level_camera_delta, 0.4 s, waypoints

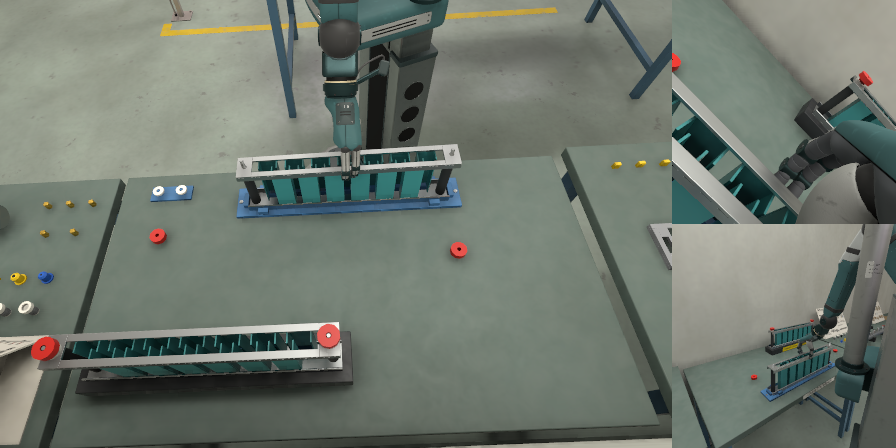R -1 631 518, -5 100 1, 4 1 -100, 46, tips 15 15 124, 24 77 125, 6 77 125. Base. Camera 773, -4 86 50, 100 4 0

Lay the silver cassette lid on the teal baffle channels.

R497499501500501500485t501521496i499489499m500488497 B500500500
